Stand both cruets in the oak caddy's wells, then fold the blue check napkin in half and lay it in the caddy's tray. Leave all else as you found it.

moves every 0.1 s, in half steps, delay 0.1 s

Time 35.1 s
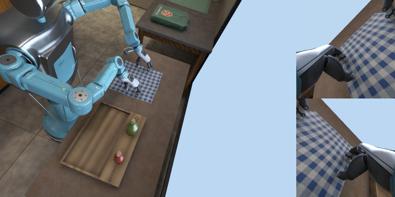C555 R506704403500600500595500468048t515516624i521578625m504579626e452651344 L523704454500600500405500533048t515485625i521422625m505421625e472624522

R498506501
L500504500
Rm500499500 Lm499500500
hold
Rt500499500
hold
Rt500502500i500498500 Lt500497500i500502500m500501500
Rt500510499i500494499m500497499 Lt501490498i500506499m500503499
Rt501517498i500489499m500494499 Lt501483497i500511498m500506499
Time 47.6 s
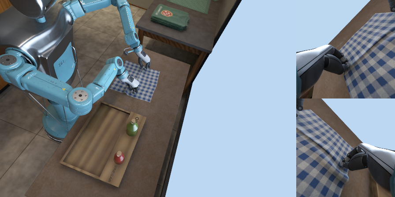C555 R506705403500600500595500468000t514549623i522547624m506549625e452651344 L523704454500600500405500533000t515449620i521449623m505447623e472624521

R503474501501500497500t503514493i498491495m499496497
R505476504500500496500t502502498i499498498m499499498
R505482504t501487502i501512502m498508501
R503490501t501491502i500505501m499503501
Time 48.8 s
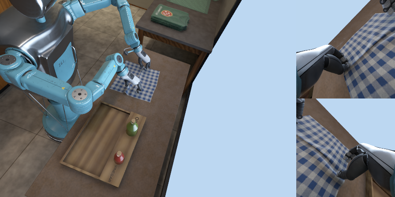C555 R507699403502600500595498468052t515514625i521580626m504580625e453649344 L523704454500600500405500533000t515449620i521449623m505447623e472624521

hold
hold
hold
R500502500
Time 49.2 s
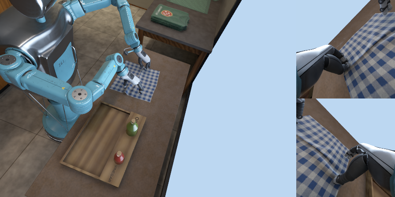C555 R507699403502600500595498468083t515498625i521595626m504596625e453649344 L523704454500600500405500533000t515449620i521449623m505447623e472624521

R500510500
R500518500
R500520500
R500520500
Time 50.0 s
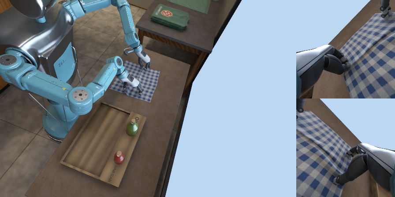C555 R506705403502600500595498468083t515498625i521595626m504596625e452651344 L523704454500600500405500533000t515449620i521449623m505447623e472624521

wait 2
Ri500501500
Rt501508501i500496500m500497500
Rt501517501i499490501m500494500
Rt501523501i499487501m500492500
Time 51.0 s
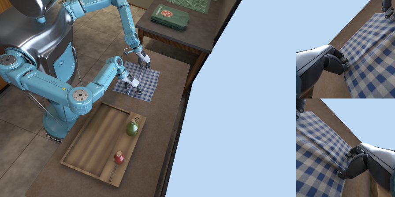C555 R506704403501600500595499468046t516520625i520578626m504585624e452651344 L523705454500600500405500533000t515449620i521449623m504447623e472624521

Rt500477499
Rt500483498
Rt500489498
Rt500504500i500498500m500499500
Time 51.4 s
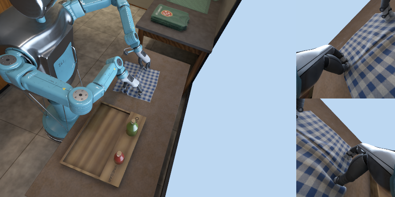C555 R506705403502600500595498468079t515497623i521590625m504591625e452651344 L523704454500600500405500533000t514449620i521449623m504447623e472624521

Rt500517502i500493501m500496500
Rt501527501i500487500m500493499
Rt501530499i499484499m500491499
Rt501523499i500490499
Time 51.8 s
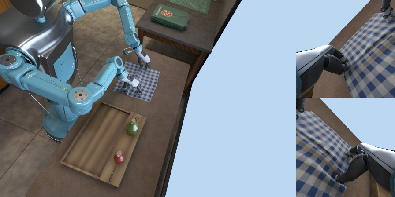C555 R506704404501600500595499468060t515509625i521581626m504586625e452651344 L523704454500600500405500533000t514449620i521449623m504447623e472624521

Rt500491500i500511500m500504501
Rt500483500i501513501m500504501
Rt500480499
Rt500484499
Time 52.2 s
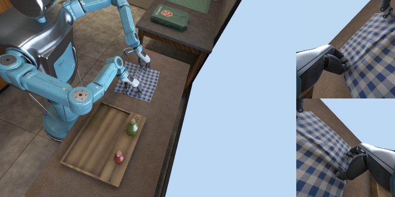C555 R507704403502600500595498468060t515512625i521586626m504587625e452651344 L523705454500600500405500533000t514449620i521449623m504447623e472624521

Rt500488499
Rt500501501m500499500
Rt500515501i499495500m500496500
Rt501527499i499488499m500493499
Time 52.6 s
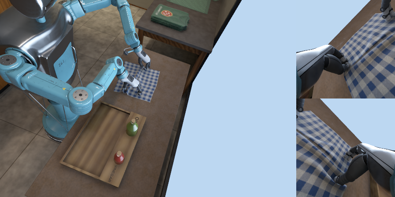C555 R506705403502600500595498468071t515501624i522587626m504587625e452651344 L523704454500600500405500533000t514449620i521449623m504447623e472624521

Rt502537495i499482498m500489498
Rt502530495i500485498m500491499
Rt499489500i501507500m500503501
Ri501514501
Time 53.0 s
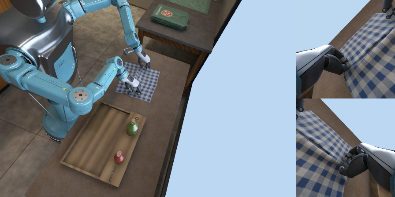C555 R506705403502600500595498468024t517535621i521570624m504576624e452651344 L523705454500600500405500533000t514449620i521449623m504447623e472624521

Rt499478503i501516501m500507501
Rt500487501i500507500
Rt500490501i499500500
Rt500490500i500498500
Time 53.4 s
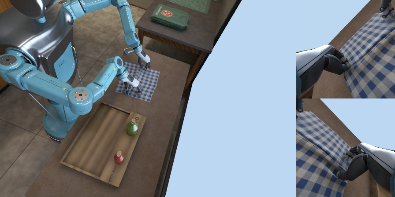C555 R507705403502600500595498468056t515514624i521586625m504583625e452651344 L523704454500600500405500533000t514449620i521449623m504447623e472624521

Rt500491500i500498500
Rt500492500
Rt500499500i500498500m500498500
Rt500505500i500497500
R498504501t500502500i500498500
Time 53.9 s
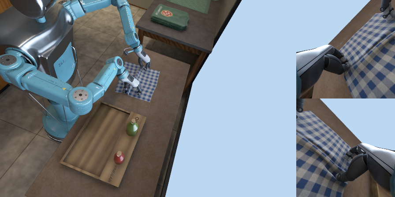C555 R507705403502600500595498468060t515509624i521583625m504583625e452651344 L523704454500600500405500533000t514449620i521449623m504447623e472624521

Rt500505500i500497500m500499500
Rt501511499i500493499m500496499
Rt500501500i500499500m500499500
Rt501508500i500496500m500497500
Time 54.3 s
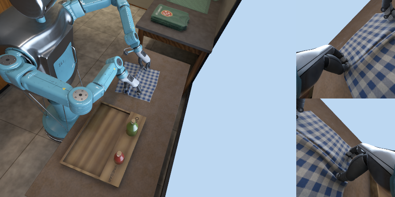C555 R506705403501600500595499468054t515511624i521579625m504581625e452651344 L523704454500600500405500533000t514449620i521449623m504447623e472624521

Rt500502500i500501500
Rt500505500i500497500m500499500
Rt501512499i500494500m500497500
Rt501517498i500491499m500496499
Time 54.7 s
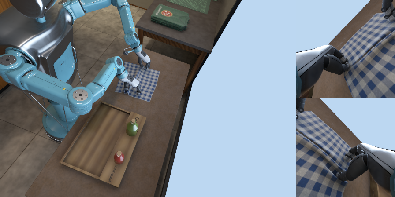C555 R506705403501600500595499468050t515513624i521576625m504578625e452651344 L523704454500600500405500533000t514449620i521449623m504447623e472624521

Rt501519497i500490498m500495499
Rt501512498i500493499m500495499
Rt500504500i500497500m500496500
Rt500498501i500500501
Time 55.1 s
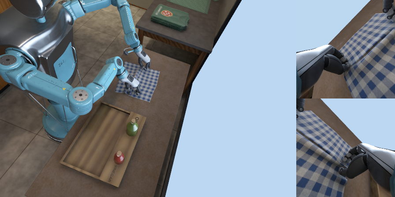C555 R506705403502600500595498468025t516530622i521566624m504573624e452651344 L523704454500600500405500533000t514449620i521449623m504447623e472624521

Rt499497501
Rt499496501m500498501
hold
R500502500499500503500t499495501i500501500
R500504500501500506500i500501501
R500504500502500508500
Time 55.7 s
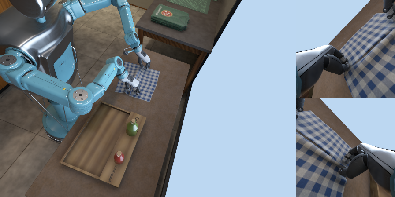C555 R506705403501600500595499468026t515527623i521566624m504570625e452651344 L523704454500600500405500533000t514449620i521449623m504447623e472624521

R500504500t500497501i500503501m500501500
Rt500495501i500506500m500503500
Ri500507500m500504500
Ri500507500m500504500
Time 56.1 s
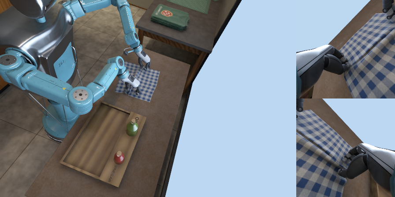C555 R506705403498600500595502468032t515523624i521568625m504571625e453651344 L523704454500600500405500533000t514449620i521449623m504447623e472624521

Ri500507501m500504501
Ri500507501
Rm500503501
Rt500501500i500502501m500500501
hold
Rt500502499i500501500
Rt501511498i500495499m500497499
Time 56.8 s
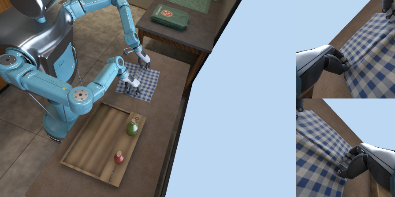C555 R506704403498600501595502468037t515521625i521572625m504572625e453651344 L523704454500600500405500533000t514449620i521449623m504447623e472624521

Rt501518496i500490498m500495499
Rt502520495i500488497m500494498
Rt501513497m500495499
Rt500503500i500497500
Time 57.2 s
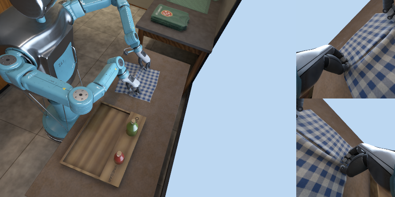C555 R506705403498600500595502468011t516539621i521562623m504568624e453651344 L523704454500600500405500533000t514449620i521449623m504447623e472624521

Rt499497501i500501501
Rt499494503i500503502m500499501
Rt499497502i500500501m500498501
hold
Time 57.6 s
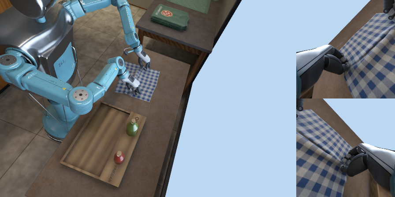C555 R506705403498600500595502468012t516537622i521562624m504566624e453651344 L523704454500600500405500533000t514449620i521449623m504447623e472624521

Rt500499500
Rt500499500i500501500m500498500
Rt500498500
Rt500497501i500502501
hold
Rt500497501i500502501
L500498500
L500494500
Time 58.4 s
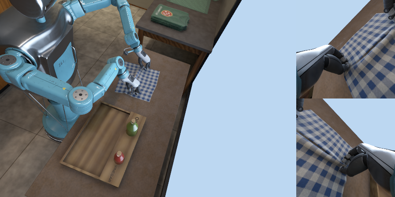C555 R506705403498600500595502468016t515533624i521562625m504564625e453651344 L523704454500600500405500533000t514449620i521449623m504447623e472624521

L502490499
L502488499
L500486500
L500486500
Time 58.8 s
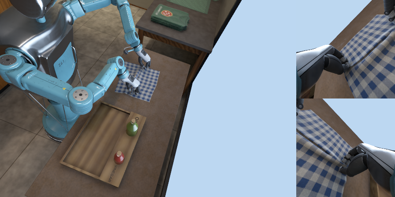C555 R506705403498600501595502468016t515532624i521562625m504564625e453651344 L523702454500600500405500533000t514449620i521449623m504447623e471623522

Rt500499500 L502486499
L502486499
L500488500
L500492500
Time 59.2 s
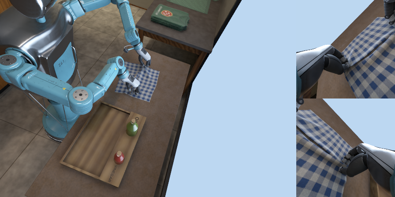C555 R506705403498600501595502468017t515532624i521562625m504564625e453651344 L523699454500600500405500533000t514449620i521449623m504447623e471621522

hold
hold
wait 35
R498504501498500492500
R498504501496500484500m500501500
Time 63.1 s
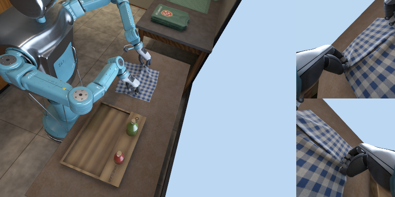C555 R506705403498600501595502468017t515531624i521562625m504564625e453651344 L523699454500600500405500533000t514449620i521449623m504447623e471621522

R498502501496500489500t500498501i500503501m500502501
Rt500497501i500503500
R500504500t500491501i500507500m500507501
R497506499t500495500i500502500m500501500
